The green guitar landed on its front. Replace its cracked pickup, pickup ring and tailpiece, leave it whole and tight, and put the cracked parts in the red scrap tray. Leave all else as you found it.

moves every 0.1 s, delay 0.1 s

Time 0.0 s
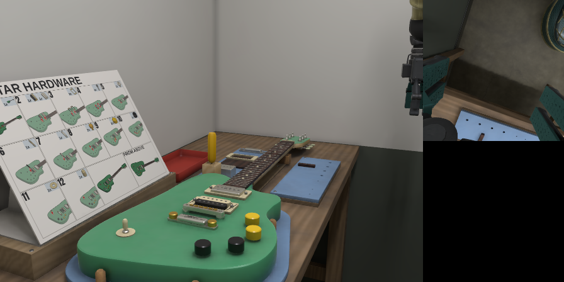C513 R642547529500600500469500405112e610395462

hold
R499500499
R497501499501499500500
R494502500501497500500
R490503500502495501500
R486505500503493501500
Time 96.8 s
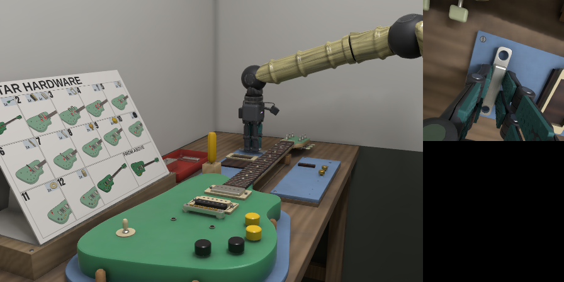C513 R536588592500600500459500409017e634496530

hold
R501501500
hold
hold
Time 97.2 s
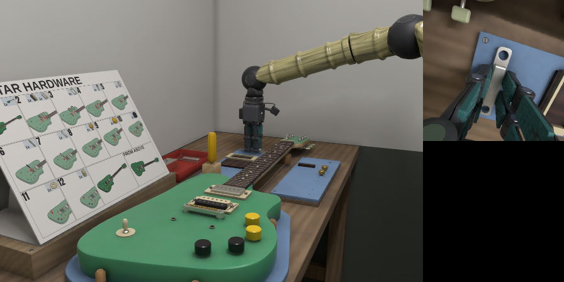C513 R536588593500600500459500409017e634497530

R500488499e502502501
R499476499
R499464498
R498457495
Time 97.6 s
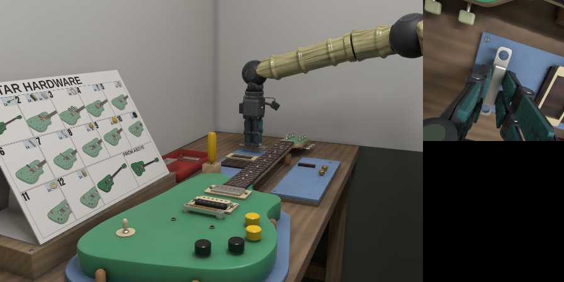C513 R536580593500600500459500409017e636494530

R495459483
R492465469e510488499
R488472454e512492500
R486478444
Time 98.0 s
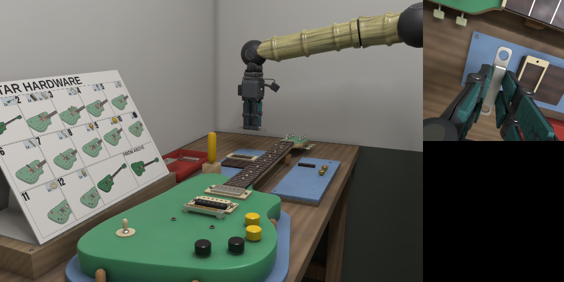C513 R533565582500600500459500409017e641487530

R484481439
R484482439
R484482439e502493498
R484483439e499494498
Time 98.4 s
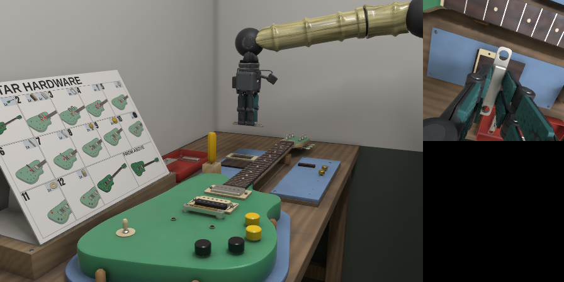C513 R527557556500600501459501409017e643480528

R483486438e495493497
R482489438e492492496
R483493440e489492496
R484496442e486491495
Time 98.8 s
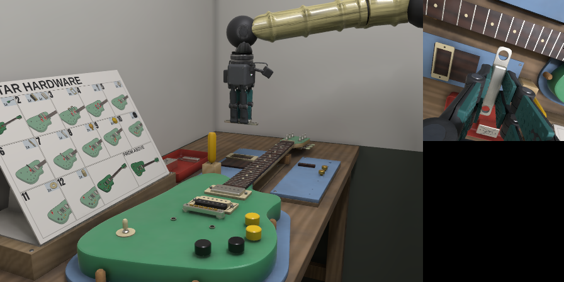C513 R520550528500600501459501409017e639475526

R485499443e482489493
R485502442e480489492
R483502437e476488490
R482502434e472487488
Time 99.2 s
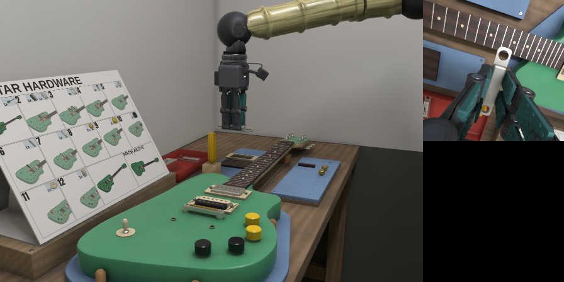C513 R514551503500600501459501409017e630470522

R481507435e469489487
R481512438e466492486
R483516441e465493484
R485515442e465494483
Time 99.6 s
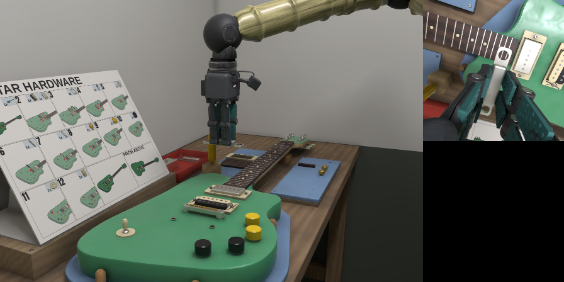C513 R507555475500600501459501409017e615465515

R485514440e463495481
R484515439e461496479
R484514440e460496476
R484514441e460496474
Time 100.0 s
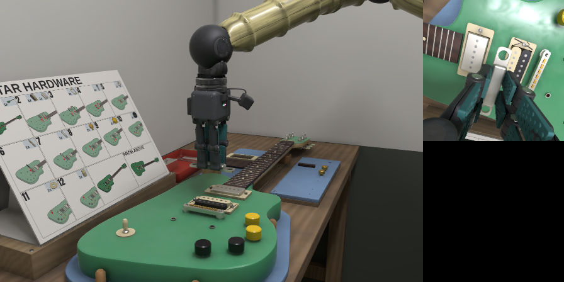C513 R500562449500600501459501409017e598463505

R485515445e462499474
R486516451e465503476
R489519462e472505481
R492521475e478507486
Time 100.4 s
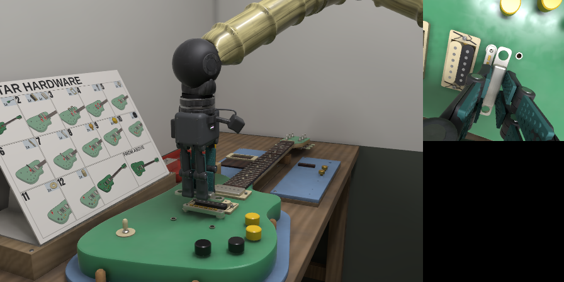C513 R495569428500600501459501409017e583463494

R496518488e487509494
R499513497
hold
R500502500
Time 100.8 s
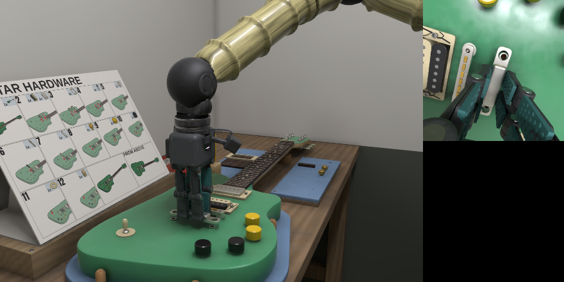C513 R494575425500600500459500409017e580466492

hold
hold
R500499500500501500500
hold
